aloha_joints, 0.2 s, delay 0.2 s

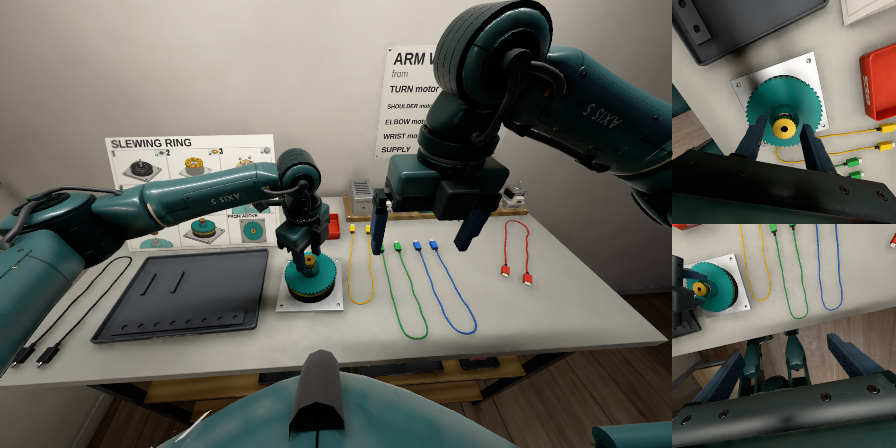R joints 95 39 -66 123 -71 110 -92, 326 -133 255, 0 0 -100, 0 -100 0, 110. L joints 82 21 -83 97 -98 95 -48, 440 36 98, 1 0 -100, 84 -55 1, 45. Torso joints 408. Base. Camera 113 -5 484, 75 -4 -66, -6 -100 0
[1.426, 0.365, -1.450, 1.696, -1.704, 1.654, -0.834, 0.41, 1.657, 0.685, -1.147, 2.153, -1.236, 1.925, -1.598, 1.00, 0.408, 0.000, 0.000, 0.000]

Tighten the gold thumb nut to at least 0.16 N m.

[1.410, 0.362, -1.430, 1.693, -1.718, 1.671, -0.333, 0.41, 1.657, 0.685, -1.147, 2.153, -1.236, 1.925, -1.598, 1.00, 0.408, 0.000, 0.000, 0.000]
